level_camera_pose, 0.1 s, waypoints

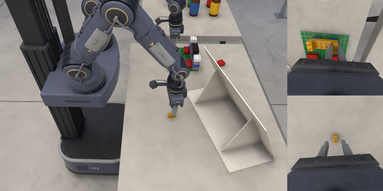R 120 791 635, 0 100 0, -10 0 100, 41. L 155 782 1067, 0 100 0, 2 0 100, 14. Base. Camera 851, 0 75 67, 100 0 0
R530698409500600500490500600041 L539696517500600500502500600014 B500500500

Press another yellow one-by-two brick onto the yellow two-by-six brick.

L539697517500600500503500600000 B500501500
